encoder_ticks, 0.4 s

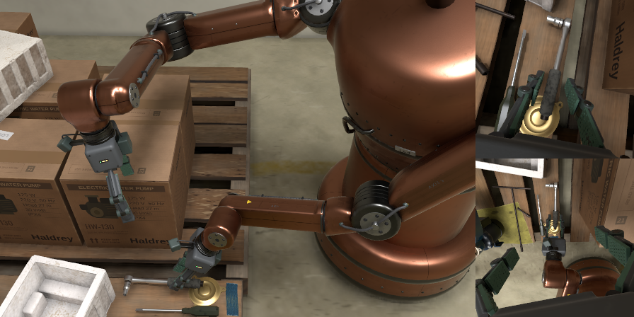R joints 69 67 -30 101 85 -101 76, 734 -334 378, -9 14 -99, -54 -84 -7, 138. L joints 61 -15 -43 46 4 -50 14, 683 -269 56, 32 -36 -87, -75 -67 1, 44. Torso joints 5. Camera 1014 328 1172, -48 -52 -71, -73 69 -1
2832,2808,1712,3197,3017,897,2914,138,2738,1878,1561,2573,2097,1484,2203,44,5

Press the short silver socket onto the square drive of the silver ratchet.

2832,2808,1711,3196,3017,897,2914,138,2671,1926,1563,2868,2083,1264,2187,90,5
